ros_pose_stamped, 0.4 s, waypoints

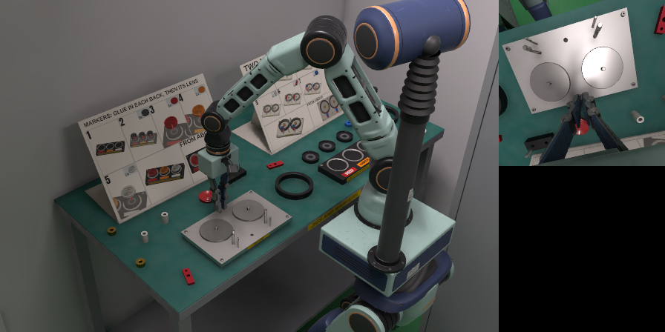R 402 232 932, -1 0 -100, -1 100 0, 6. Base. Camera -610 1094 2055, 58 -56 -60, -69 -72 1
pose: {position: {x: 0.4020, y: 0.2317, z: 0.9318}, orientation: {x: 0.004, y: -1.000, z: -0.002, w: 0.006}}
gripper: {position: 0.0065}
base: {forward: 0.0000, left: 0.0000, turn_left: 0.000}

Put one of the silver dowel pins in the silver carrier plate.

pose: {position: {x: 0.4020, y: 0.2317, z: 0.9298}, orientation: {x: 0.000, y: -1.000, z: 0.000, w: -0.001}}
gripper: {position: 0.0217}
base: {forward: -0.0005, left: 0.0004, turn_left: 0.000}
